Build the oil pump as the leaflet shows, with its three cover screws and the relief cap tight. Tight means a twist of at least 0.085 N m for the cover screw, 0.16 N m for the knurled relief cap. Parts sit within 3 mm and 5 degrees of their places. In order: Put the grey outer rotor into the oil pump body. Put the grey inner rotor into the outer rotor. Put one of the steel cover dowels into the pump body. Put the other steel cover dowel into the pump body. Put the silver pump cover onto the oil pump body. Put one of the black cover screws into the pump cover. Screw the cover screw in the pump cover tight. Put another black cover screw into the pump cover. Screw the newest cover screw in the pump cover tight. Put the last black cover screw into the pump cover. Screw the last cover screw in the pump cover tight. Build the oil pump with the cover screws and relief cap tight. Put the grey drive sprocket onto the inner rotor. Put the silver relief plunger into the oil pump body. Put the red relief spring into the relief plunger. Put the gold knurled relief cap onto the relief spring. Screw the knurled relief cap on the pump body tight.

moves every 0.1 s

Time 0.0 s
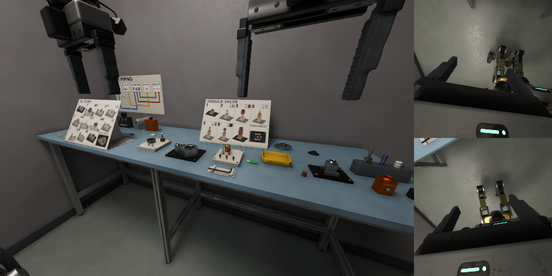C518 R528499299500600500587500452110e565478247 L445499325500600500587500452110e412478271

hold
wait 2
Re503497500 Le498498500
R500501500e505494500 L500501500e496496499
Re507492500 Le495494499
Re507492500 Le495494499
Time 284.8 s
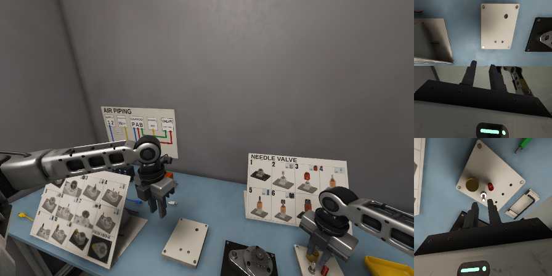C518 R584618322500600500552500415021e605551254 L461588334501600500588500452030e396537303

L489498503
hold
L500500500
hold
R500502500 L500500500
R500508500
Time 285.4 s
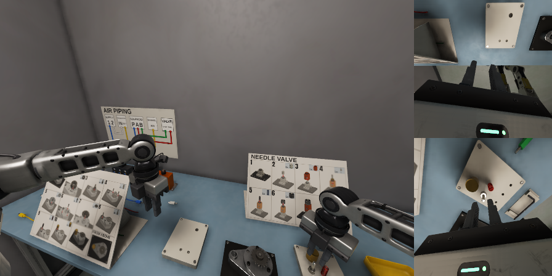C518 R584618322500600500552500415021e605551254 L458587334500600500588500452030e395537301

R500514499500501500500
R500516499
R500514500
R500510500
hold
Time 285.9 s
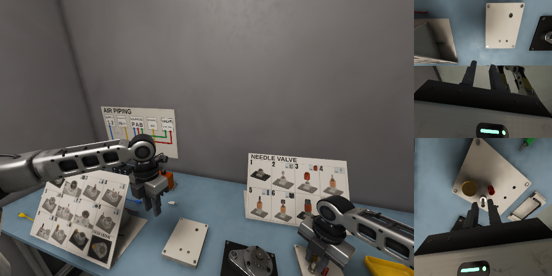C518 R584625321500600500551500414021e604554254 L458588334500600500588500452030e395537301

R500501500
R500500500500500500479
hold
hold
hold
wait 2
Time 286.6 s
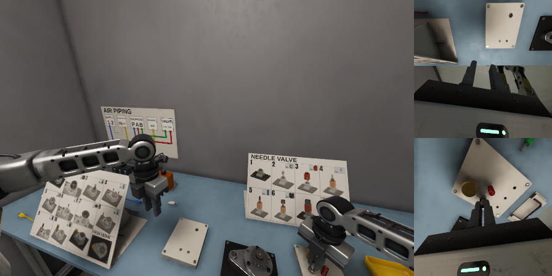C518 R584626321500600500551500414007e604554254 L458588334500600500588500452030e395537301

R500490500
R499479501e503487501
R496469501e504481501
R492466500
R482466502
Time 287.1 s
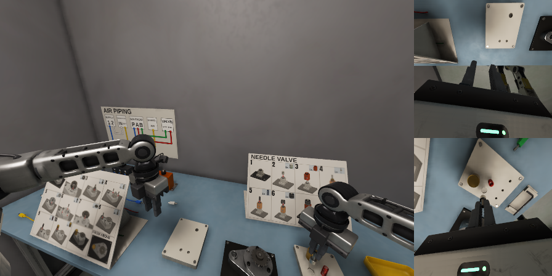C518 R582614322500600500551500414007e605548254 L458588334500600500588500452030e395537301

R472470504
R460479505
R452489506
R448495507
R446498507e472498522
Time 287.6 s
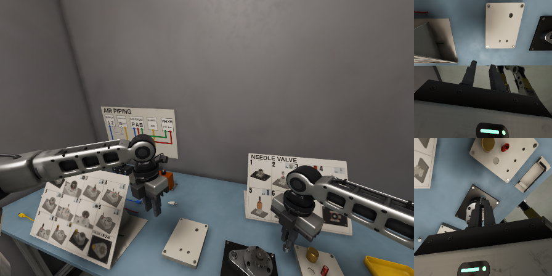C518 R561605324500600500551500414007e597545262 L458588334500600500588500452030e395537301

R445500507e469497522
R446500507
R446501506
R447503506
R455511505
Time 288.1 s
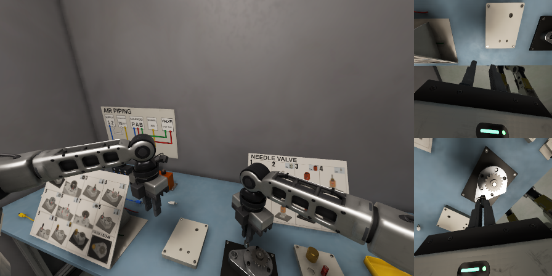C518 R529605327500600500551500414007e579545272 L458587334500600500588500452030e395537301

R467520504
R483523502
R494521501
R499512500
R500504500
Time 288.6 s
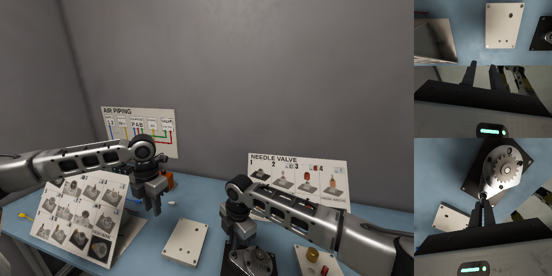C518 R523615328500600500551500414007e570551274 L458587334500600500588500452030e395537301

hold
hold
R502501499
R502502498
hold
R501500499
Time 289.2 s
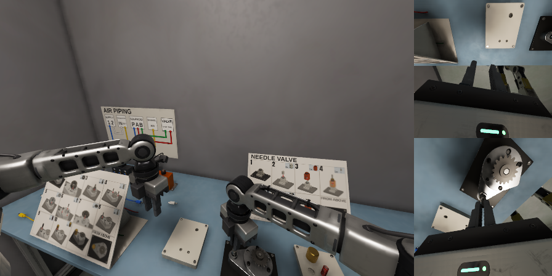C518 R523615328500600500551500414007e571551274 L458587334500600500588500452030e395537301

hold
hold
R500502500
R499504501
R499505500
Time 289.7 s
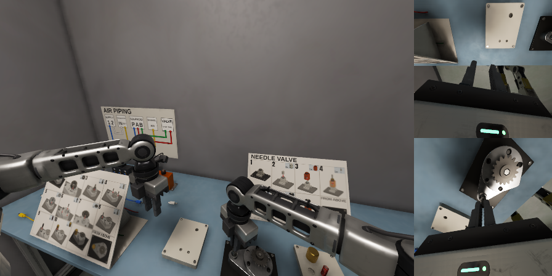C518 R523616328500600500551500414007e571552274 L458587334500600500588500452030e395537301

R500504500
R501507500
R501510500
R501512500500500499500
R501512500e497502500
